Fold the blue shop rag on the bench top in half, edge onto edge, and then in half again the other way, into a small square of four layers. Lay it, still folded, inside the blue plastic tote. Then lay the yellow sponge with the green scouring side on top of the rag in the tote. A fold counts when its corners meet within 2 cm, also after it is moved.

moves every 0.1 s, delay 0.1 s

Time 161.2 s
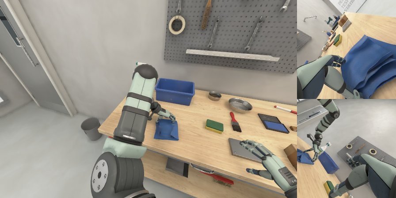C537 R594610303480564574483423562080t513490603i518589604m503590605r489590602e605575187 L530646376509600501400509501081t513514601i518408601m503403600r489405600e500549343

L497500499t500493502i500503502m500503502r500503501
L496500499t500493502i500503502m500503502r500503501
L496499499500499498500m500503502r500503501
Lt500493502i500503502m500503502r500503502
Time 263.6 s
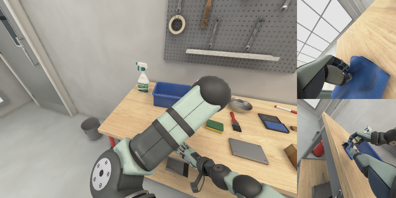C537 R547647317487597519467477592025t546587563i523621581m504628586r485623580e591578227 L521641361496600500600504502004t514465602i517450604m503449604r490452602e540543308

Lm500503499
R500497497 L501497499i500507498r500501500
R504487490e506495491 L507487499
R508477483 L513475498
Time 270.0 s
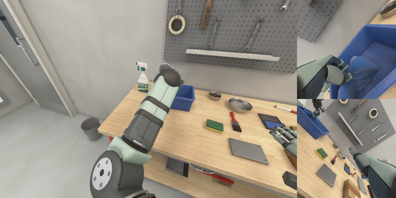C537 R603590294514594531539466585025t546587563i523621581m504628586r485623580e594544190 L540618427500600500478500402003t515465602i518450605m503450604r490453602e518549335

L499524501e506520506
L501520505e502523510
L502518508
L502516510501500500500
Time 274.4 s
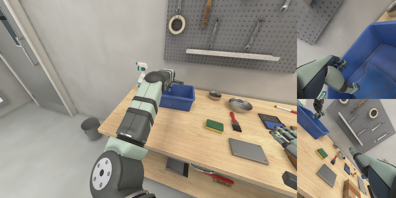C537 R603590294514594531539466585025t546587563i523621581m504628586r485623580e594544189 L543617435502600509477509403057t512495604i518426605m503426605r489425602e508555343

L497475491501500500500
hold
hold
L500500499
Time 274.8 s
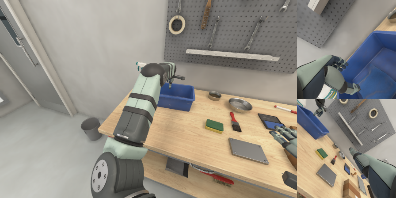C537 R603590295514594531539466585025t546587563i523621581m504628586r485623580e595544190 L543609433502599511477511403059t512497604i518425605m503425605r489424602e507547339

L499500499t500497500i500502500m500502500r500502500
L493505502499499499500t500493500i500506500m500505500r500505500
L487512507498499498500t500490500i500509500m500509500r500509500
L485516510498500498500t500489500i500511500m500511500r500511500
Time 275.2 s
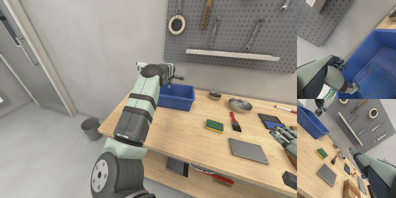C537 R603590294514594531539466585025t546587563i523621581m504628586r485623580e594544190 L541611435503600509478510403052t512493604i518428605m503428605r489427602e506548340

L485518511498500498500t500488500i500511500m500511500r500511500
L487518510497499498500t500490500i500511500m500511500r500511500
L489518508t500490500i500511500m500511500r500511500
L491516506499500499500t500492500i500505500m500506500r500505500
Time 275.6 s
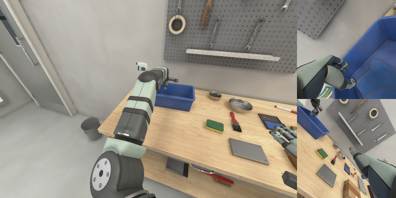C537 R603590294514594531539466585025t546587563i523621581m504628586r485623580e595544189 L535619439506600505479506402027t512480604i518441605m503441606r489440602e503556344

L493515504499500499500t500497500i500505500m500505500r500505500
L495516503t500497500
L497516503t500498499i500503499m500503499
L498515502500500500500t500499500i500501500m500501500
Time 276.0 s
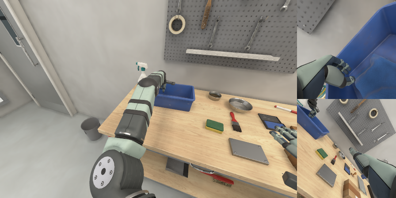C537 R603590294514594531539466585025t546587563i523621581m504628586r485623580e595544189 L533627442506600504479505402015t513475605i518447605m503447606r489446602e502564348

L499515501t500499500
L499515501
L499516501
L499516502
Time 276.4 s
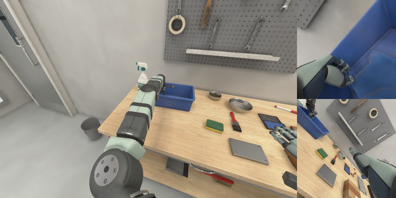C537 R603590294514594531539466585025t546587563i523621581m504628586r485623580e595544189 L532634444506600504479505402013t513474604i518448605m503448606r489447602e503572349

L499515501500500500500t500501500i500499500m500499500r500499500
L499514498
L498513496499500500500t500502500i500498500
L498511494t500502500i500498500m500498500r500498500
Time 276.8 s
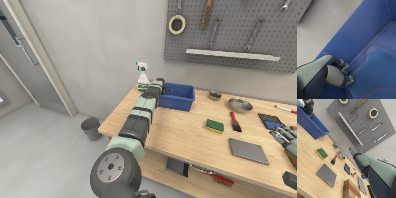C537 R603590294514594531539466585025t546587563i523621581m504628586r485623580e595544189 L532642445506600503479504402015t513474604i518447605m503447606r489446602e503582350

L498509493r500499500
L499506493t500504500i500497500m500497500r500497500
L498505494t500503500i500499500m500499500r500499500
L499504496t500507501i500496500m500495500r500496500
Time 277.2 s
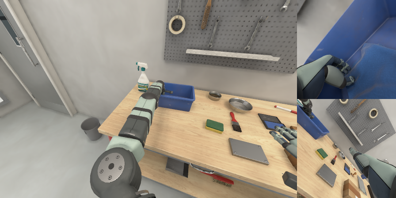C537 R603590294514594531539466585025t546587563i523621581m504628586r485623580e595544190 L532645444506600503479504402017t513475604i518445605m503445605r489444602e503583350

L499503498t500507501i500499500m500497500r500499500
L499503499t500511501i500495500m500493500r500495500
L499503499500500500500t500509501i500498500m500496500r500499500
L499503499501500500500t500513501i500496500m500493500r500496500
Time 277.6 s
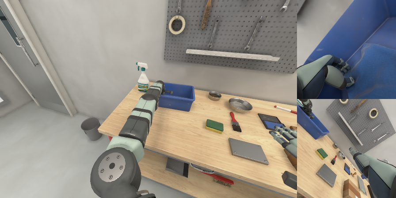C537 R603590295514594531539466585025t546587563i523621581m504628586r485623580e595544190 L532645444506600503479504402024t513477604i518442605m503441605r489441602e503584350

L499503499i500499500m500498500r500499500
L499503499t500515501i500496500m500497500r500495500
L499504499501500500500t500512501i500498500m500501500r500498500
Lt501514500i500495500m500497500r500495500
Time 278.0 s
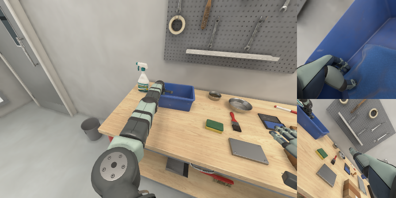C537 R603590295514594531539466585025t546587563i523621581m504628586r485623580e595544190 L532645446506600504479505402035t513485604i518438605m503436605r489438602e503588350

L499502497t501511500i500498500m500499500r500498500
L499497497t501513499i500495500m500495500r500495500
L499489497t500509499i500497500m500498500r500497500
L500474496501500501500t500508499i500494500m500495500r500495500
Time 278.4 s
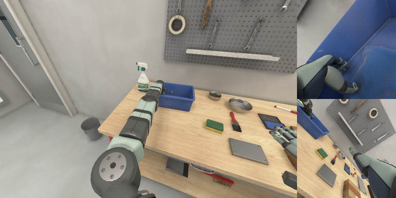C537 R603590294514594531539466585025t546587563i523621581m504628586r485623580e595544190 L532644445506600504479505402050t513496604i518434605m503434605r489433602e503586350

L500462493501500502500t499502500i500493500m500493500r500493500
L499455491501500502500t499499501i500492500m500492500r500492500
L499454491500500503500t500496501i500496500m500495500r500495500
L500454492t500499501i500495500m500495500r500495500
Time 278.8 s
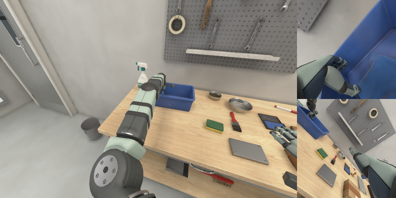C537 R603590294514594531539466585025t546587563i523621581m504628586r485623580e595544189 L532628444504600505479506402061t512499604i518426606m503426605r489426602e503570349

L500455492500499502500t500503500i500494500m500494500r500494500
L501453489499499502500
L501453487497500501500
L502452486497500501500
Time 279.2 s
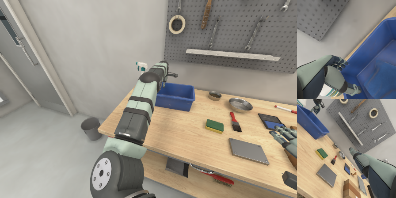C537 R603590294514594531539466585025t546587563i523621581m504628586r485623580e595544189 L533608440501600503480504402068t512501604i518420606m503420605r489420602e504557345

L502455487497500501500
L500473491
L500491496
hold
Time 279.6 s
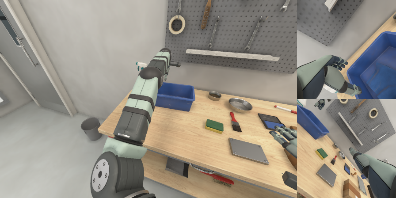C537 R603590294514594531539466585025t546587563i523621581m504628586r485623580e595544190 L534593437500600500479500402069t512502604i518420606m503420605r489419602e504551342

hold
hold
hold
L499498496
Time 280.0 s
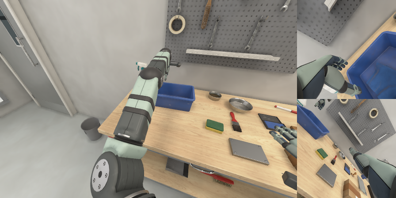C537 R603590294514594531539466585025t546587563i523621581m504628586r485623580e595544189 L534594437500600500479500402069t512502604i518420606m503420605r489419602e504551342

L499498495
L500498496
hold
hold
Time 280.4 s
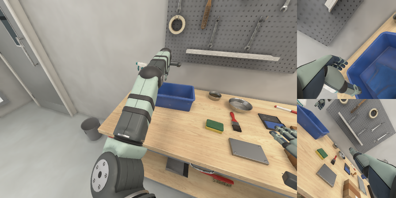C537 R603590294514594531539466585025t546587563i523621581m504628586r485623580e595544190 L534593436500600500479500402069t512502604i518420606m503420605r489419602e504550342

hold
L505505484501501499500t500496500i500502500m500504500r500503500
L510512471502502499500t500492500i500506500m500507500r500506500
L512513463502503500500t500489500i500509500m500510500r500509500e501468477
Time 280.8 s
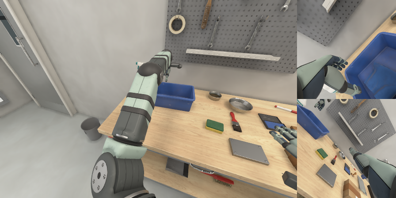C537 R603590294514594531539466585025t546587563i523621581m504628586r485623580e595544189 L535595434500600500479500402068t512501604i518420606m503420605r489420602e504546339

L514516460502503500500t500489500i500511500m500511500r500511500e505474478
L515519461502502500500t500489500i500511500m500511500r500511500e504480481
L515521463502502500500t500496500i500506500m500505500r500505500
L510523472501502500500t500497500i500504500m500505500r500505500
